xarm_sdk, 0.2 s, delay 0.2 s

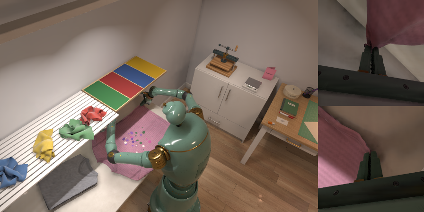R 653 -260 835, 43 30 -85, 74 -66 14, 3. L 748 215 872, 73 24 -64, -53 79 -30, 4. Base. Camera -282 897 2302, 38 -60 -70, -80 -60 8
right.set_servo_cartesian([653.2, -260.0, 834.6, 170.4, -30.2, 53.0])
right.set_gripper_position(21)
left.set_servo_cartesian([748.3, 215.3, 871.7, -154.6, 45.0, -127.9])
left.set_gripper_position(29)
base.move(0.0, 0.0, 0.0)

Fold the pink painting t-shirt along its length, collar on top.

right.set_servo_cartesian([663.9, -261.2, 818.3, 176.7, -30.0, 45.2])
right.set_gripper_position(32)
left.set_servo_cartesian([770.2, 214.6, 836.8, -171.8, 43.8, -142.5])
left.set_gripper_position(44)
base.move(0.2, -0.2, 0.0)
